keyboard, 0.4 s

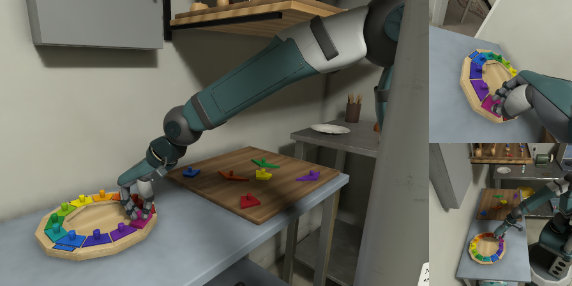R -163 323 551, 3 100 6, -94 0 35, 6, tips 15 35 124, 24 55 125, 6 56 126. Base. Camera 367, 0 28 96, 100 -1 0

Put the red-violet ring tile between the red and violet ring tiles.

> a9 w3 q1 x6 thumb 1 2 0
